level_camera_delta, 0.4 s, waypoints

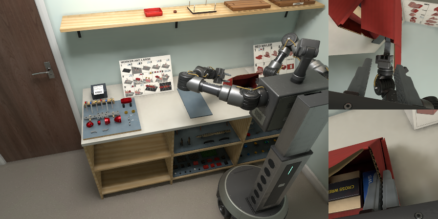R 750 1114 1597, -17 65 74, 98 2 20, 2. L 484 1023 1511, 87 40 28, 19 -80 57, 36. Base. Camera 2037, 0 66 75, 100 0 0

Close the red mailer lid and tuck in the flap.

R500500501500500500498 L511494511487501469500 B500500500
